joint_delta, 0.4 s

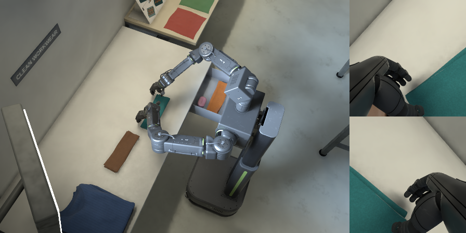R joints 89 32 -119 84 62 -46 69, 590 -153 864, -17 0 -99, 98 2 -17, 46, tips 12 10 104, 18 69 106, 3 69 105, -10 69 102, -23 71 91. L joints 84 18 -113 80 59 -56 79, 583 50 863, -17 0 -98, -98 -3 17, 46, tips 13 -10 105, 18 -68 105, 3 -68 105, -10 -69 102, -23 -70 92. Torso joints 760. Base. Camera 85 891 2641, 16 -46 -87, -92 -39 3

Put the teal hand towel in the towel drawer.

R502498502499496499503501t500500500i500501500m500500500r500500500 L502498501501491499507501t500500500m500499501r500500500l500500500 B500500500
